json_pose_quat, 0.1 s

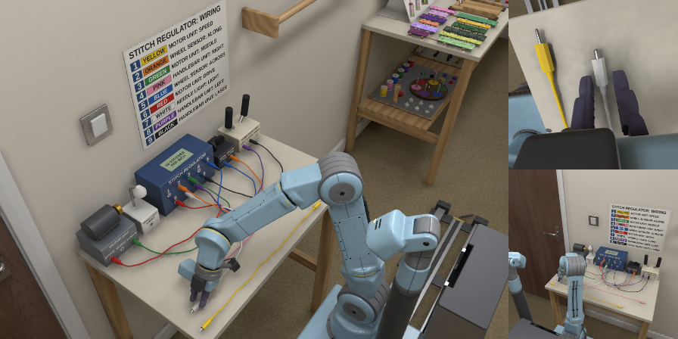R 379 296 872, -1 40 -92, 100 2 0, 20. Base. Camera -134 749 1939, 44 -59 -67, -80 -59 -1
{"arm": {"position": [0.379, 0.296, 0.872], "rotation": [0.146, -0.685, -0.699, -0.144], "gripper": 0.020}, "base": [0.000, 0.000, 0.000]}

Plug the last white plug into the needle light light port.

{"arm": {"position": [0.379, 0.298, 0.867]}}
